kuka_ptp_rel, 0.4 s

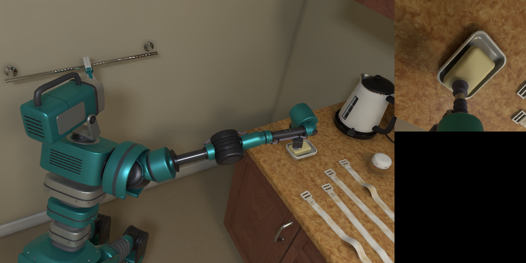R joints -20 124 -10 21 -17 79 -63, 458 -661 945, 17 -13 -98, 14 -98 15, 40. Torso joints 310. Camera -399 -554 1778, 67 23 -71, 36 -93 4

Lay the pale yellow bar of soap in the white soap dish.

PTP_REL {A1 13.78, A2 -0.01, A3 -3.07, A4 14.29, A5 -10.54, A6 -9.02, A7 5.30}
